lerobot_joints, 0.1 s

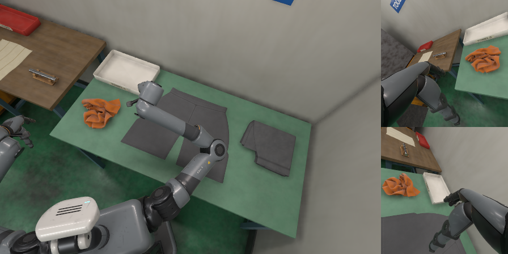R joints 46 73 -12 123 71 -97 48, 542 -269 344, 0 0 -100, 100 0 0, 96, tips 17 -13 122, 29 106 123, 6 107 125, -18 107 121. L joints 42 65 -15 125 61 -98 49, 554 243 297, 0 0 -100, -100 0 0, 96, tips 17 13 122, 29 -106 123, 6 -107 125, -18 -107 121. Torso joints 604. Base. Camera -5 -223 1162, 39 -21 -90, -34 -94 8
{"right_j1.pos": 45.9, "right_j2.pos": 73.4, "right_j3.pos": -12.2, "right_j4.pos": 123.1, "right_j5.pos": 71.0, "right_j6.pos": -97.3, "right_j7.pos": 47.7, "right_grip.pos": 100, "right_thumb_x.pos": 16.8, "right_thumb_y.pos": -12.7, "right_thumb_z.pos": 121.9, "right_index_x.pos": 29.1, "right_index_y.pos": 106.0, "right_index_z.pos": 123.5, "right_middle_x.pos": 5.6, "right_middle_y.pos": 107.0, "right_middle_z.pos": 124.6, "right_ring_x.pos": -18.0, "right_ring_y.pos": 106.8, "right_ring_z.pos": 121.1, "left_j1.pos": 42.3, "left_j2.pos": 65.2, "left_j3.pos": -15.3, "left_j4.pos": 124.8, "left_j5.pos": 60.8, "left_j6.pos": -97.7, "left_j7.pos": 49.2, "left_grip.pos": 100, "left_thumb_x.pos": 17.0, "left_thumb_y.pos": 12.7, "left_thumb_z.pos": 121.9, "left_index_x.pos": 29.1, "left_index_y.pos": -106.0, "left_index_z.pos": 123.5, "left_middle_x.pos": 5.6, "left_middle_y.pos": -106.9, "left_middle_z.pos": 124.6, "left_ring_x.pos": -18.0, "left_ring_y.pos": -107.0, "left_ring_z.pos": 121.0, "t1.pos": 604.1, "forward.pos": 0.0, "left.pos": 0.0, "turn_left.pos": 0.0}

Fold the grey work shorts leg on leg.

{"right_j1.pos": 45.9, "right_j2.pos": 73.4, "right_j3.pos": -12.0, "right_j4.pos": 123.1, "right_j5.pos": 71.1, "right_j6.pos": -97.4, "right_j7.pos": 47.7, "right_grip.pos": 100, "right_thumb_x.pos": 16.8, "right_thumb_y.pos": -12.7, "right_thumb_z.pos": 121.9, "right_index_x.pos": 29.1, "right_index_y.pos": 105.9, "right_index_z.pos": 123.5, "right_middle_x.pos": 5.6, "right_middle_y.pos": 107.0, "right_middle_z.pos": 124.6, "right_ring_x.pos": -18.0, "right_ring_y.pos": 106.8, "right_ring_z.pos": 121.1, "left_j1.pos": 42.3, "left_j2.pos": 65.2, "left_j3.pos": -15.2, "left_j4.pos": 124.9, "left_j5.pos": 60.9, "left_j6.pos": -97.7, "left_j7.pos": 49.2, "left_grip.pos": 100, "left_thumb_x.pos": 17.0, "left_thumb_y.pos": 12.7, "left_thumb_z.pos": 121.9, "left_index_x.pos": 29.1, "left_index_y.pos": -106.0, "left_index_z.pos": 123.5, "left_middle_x.pos": 5.6, "left_middle_y.pos": -106.9, "left_middle_z.pos": 124.6, "left_ring_x.pos": -18.0, "left_ring_y.pos": -107.0, "left_ring_z.pos": 121.0, "t1.pos": 604.1, "forward.pos": 58.7, "left.pos": 0.0, "turn_left.pos": 0.0}
